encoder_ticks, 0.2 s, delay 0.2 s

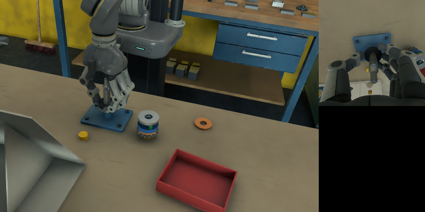R joints -7 19 11 111 -20 59 -82, 529 138 67, 0 0 -100, 7 100 0, 47, tips 0 -32 175, 30 23 176, 0 38 178, -30 22 175. Torso joints 705. Camera 1144 482 565, -77 -23 -59, -34 94 8
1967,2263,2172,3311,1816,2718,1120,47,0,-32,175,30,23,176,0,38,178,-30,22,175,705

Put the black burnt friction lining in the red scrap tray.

1966,2239,2176,3292,1806,2771,1103,33,0,-27,174,30,27,177,0,28,178,-30,27,177,705
